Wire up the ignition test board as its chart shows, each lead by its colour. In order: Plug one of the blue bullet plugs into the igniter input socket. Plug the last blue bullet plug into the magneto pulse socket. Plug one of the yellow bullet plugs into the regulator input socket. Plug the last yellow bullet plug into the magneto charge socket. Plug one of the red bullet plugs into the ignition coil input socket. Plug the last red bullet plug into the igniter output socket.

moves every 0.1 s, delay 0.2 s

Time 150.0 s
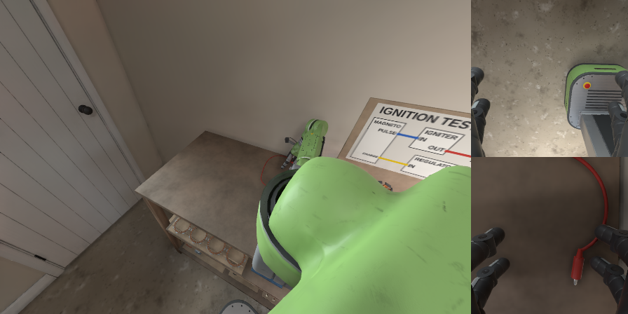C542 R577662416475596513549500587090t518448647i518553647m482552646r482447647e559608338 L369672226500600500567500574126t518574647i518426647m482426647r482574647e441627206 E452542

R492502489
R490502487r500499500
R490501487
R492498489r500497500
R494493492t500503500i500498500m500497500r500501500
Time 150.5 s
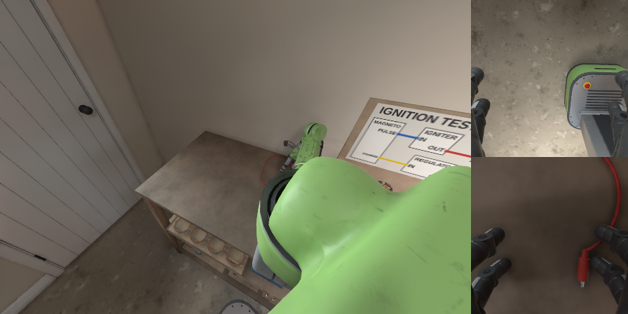C542 R574663411476596513549500587089t518448647i518553647m482553646r482449646e556614334 L369673226500600500567500574126t518574647i518426647m482426647r482574647e441627206 E452542

R497486497t500508500i500493500m500492500r500508499
R499481503500501500500t500512495i500488496m500487494r500512495
R499483510500502500500t500510494i500488493m500487491r500513491
R497490516500504501500t500506494i500487488m500487486r500513486
R496495519501505501500t500505493i500488487m500488489r500512488
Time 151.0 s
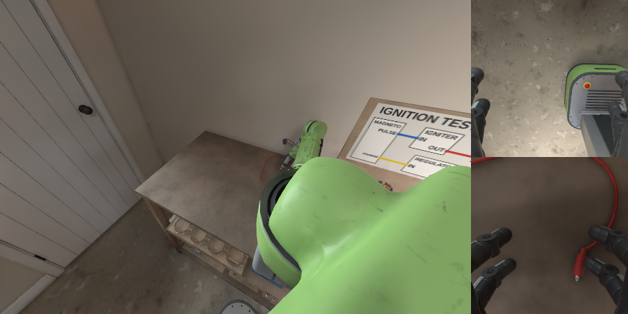C542 R572657412476596514550500587067t518459643i518542643m482540641r482460642e556613334 L369672226500600500567500574126t518574647i518426647m482426647r482574647e441627206 E452542

R495496519501505501500t500510490i500489491m500489493r500511493
R495496517501504500500t500510491i500490495m500490497r500510497
R496496514501504500500i500491499m500494500r500506500
R498497508t500504498i500495500m500495500r500505500
Rt500504500i500496500r500503500
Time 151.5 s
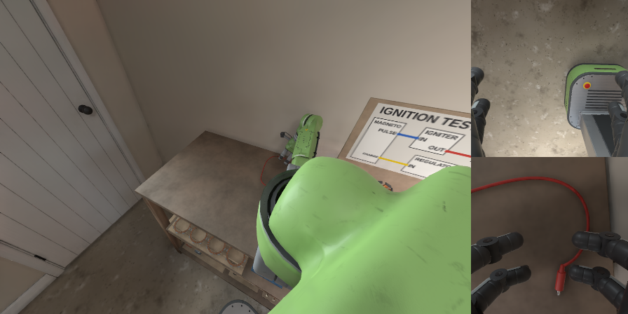C542 R570655421476596516557500582038t518471631i518525631m482524631r482476631e556606340 L369672226500600500567500574126t518574647i518426647m482426647r482574647e441627206 E452542

Rt500506500
Rt500505500i500497499m500498499r500502499
Rt500501500i500499500m500499500r500501500
R503502498t500500499i500498499m500498499r500502499
R507506496500501500500t500503498i500493497m500493497r500507497
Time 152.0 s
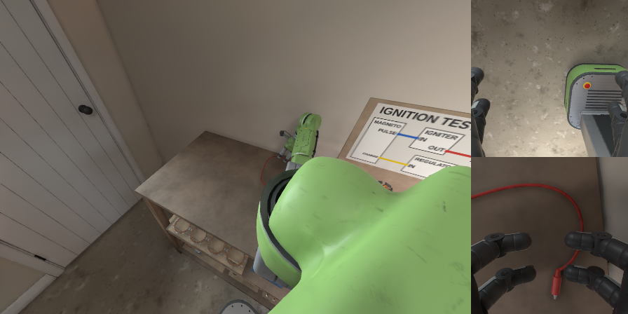C542 R569655422476596517557500582028t518477631i518521630m482521630r482479630e556606341 L369672226500600500567500574126t518574647i518426647m482426647r482574647e441627206 E452542

R513512495500502500500t500502500i500501500m500501500r500499500
R518518493500502500500i500502501m500502501r500498501
R516520493501502500500
R511519494t500501501i500499501m500499501r500501501
R506515496500501500500t500502499i500498499m500498499r500502499
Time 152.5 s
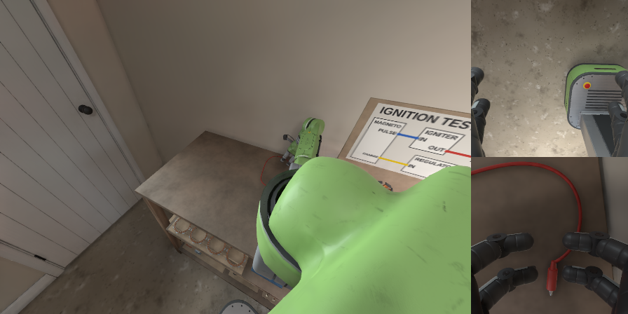C542 R575661420476596517559501581025t518479630i518520630m482520630r482480630e558607340 L369672226500600500567500574126t518574647i518426647m482426647r482574647e441627206 E452542

R503511497t500502500i500499500m500499500r500501500
R501506498499500498500t500505500i500495500m500495500r500505500
R500503498497500495500m500496501r500504501
R500503498495500493500t500504500
R500503499495500493500t500503500i500495500m500496501r500504501
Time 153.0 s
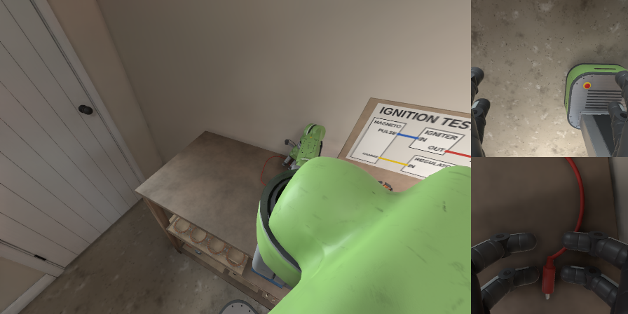C542 R578667420479597516560500580017t518484631i518516631m482516630r482484630e559608340 L369673226500600500567500574126t518574647i518426647m482426647r482574647e442627206 E452542

R500503498496500495500t500503500i500495500m500496501r500504501
Rt500503500i500495500m500496501r500504501
Rt500504500i500495500m500501501r500499501
Rt500504500i500495500
R500502498499500500500t500504500i500495500
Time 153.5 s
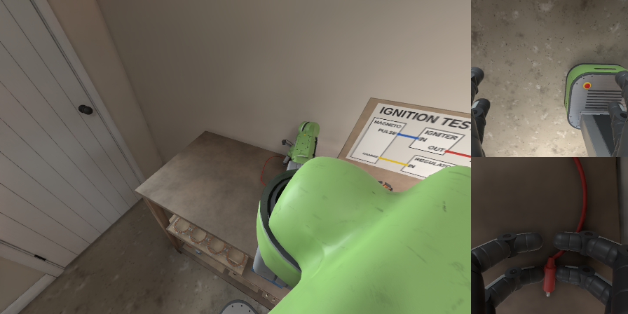C542 R578668419487599510560500580007t518488631i518511631m482513630r482487630e557606342 L369673226500600500567500574126t518574647i518426647m482426647r482574647e442627206 E452542

Rt500504500i500496500
Rt500504500i500497500
R500501497500500499500t500504500m500501501
Rt500502497i500494496m500495498r500505498
R500502498t500507493i500486490m500487493r500513493
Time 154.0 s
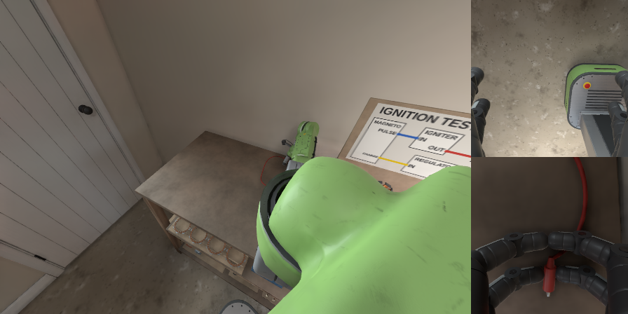C542 R578668419488599509560500580000t518493631i518506632m482513630r482487630e557606342 L369672226500600500567500574126t518574647i518426647m482426647r482574647e442627206 E452542

R500501498499500500500t500512489i500479483m500480487r500520487
Rt500513490i500479483m500479486r500521486
Rr500520487
Rt500513491i500479484m500479487r500520487
R500498498500500499500
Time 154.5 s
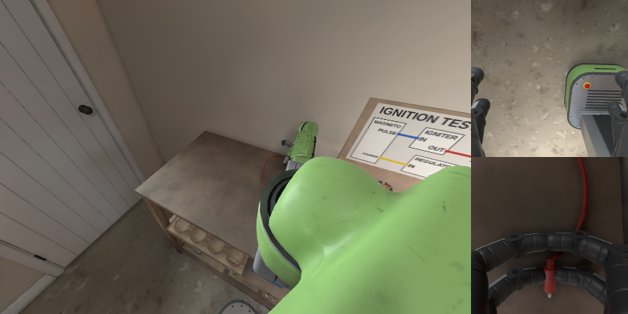C542 R578668419488599508560500580000t518494629i518504629m482511628r482489628e556606342 L369672226500600500567500574126t518574647i518426647m482426647r482574647e441627206 E452542

R500495498
R500490499500500500500r500521487
R500485499
R500482499
R500482498
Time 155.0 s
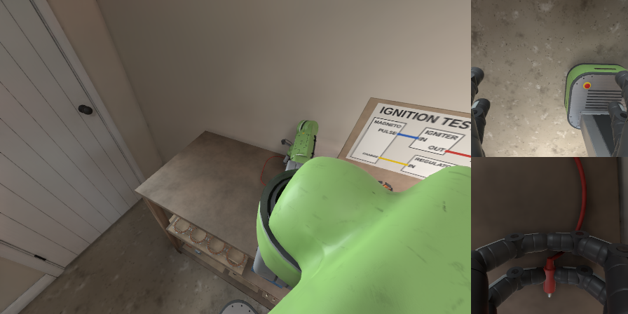C542 R578666419489599508560500580000t518494629i518504629m482511629r482489628e556606342 L369672226500600500567500574126t518574647i518426647m482426647r482574647e441627206 E452542

R500485498t500514490
R500490499
R500495499
R500497499
hold
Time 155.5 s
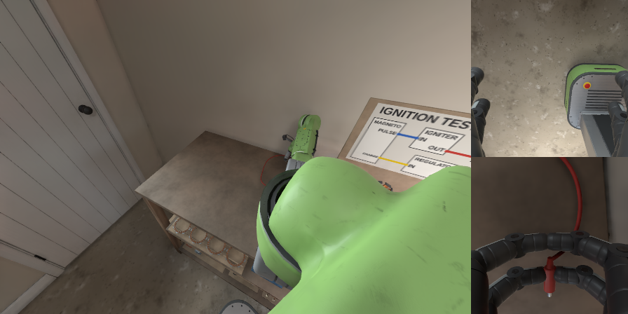C542 R578659419489599508560500580000t518494629i518504629m482511629r482489629e556604342 L369672226500600500567500574126t518574647i518426647m482426647r482574647e441627206 E452542

hold
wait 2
R498498495500496500500
R496497490500490500500
R494495482500480499500
R493494474499472499500
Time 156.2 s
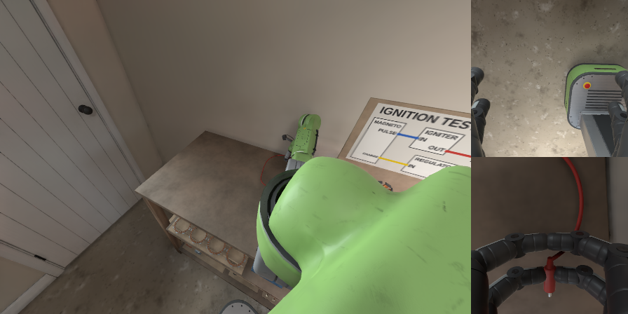C542 R578659418489599508557500582000t518494629i518504629m482511629r482489629e556604342 L369672226500600500567500574126t518574647i518426647m482426647r482574647e441627206 E452542

R491493467499466499500
R489493464499463499500
R489493463499461498500
R488494463499461498500
R488494462499461499500
